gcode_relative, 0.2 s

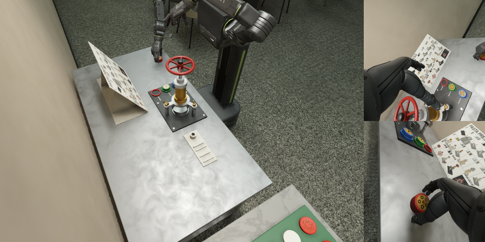R 403 -167 21, 0 0 -100, 70 71 0, 64, tips 13 1 104, 20 77 105, 5 77 105, -9 34 55, -18 33 50. L 413 152 408, 0 0 -100, -91 41 0, 81, tips 13 11 103, 20 -89 105, 5 -90 105, -8 -34 56, -18 -33 50. Base. Camera 827 997 916, -28 -53 -80, -89 46 0

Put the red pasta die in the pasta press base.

T1 G91 G1 X0.1 Y0.2 Z-0.4 A0.0 B0.0 C0.0 S63.9
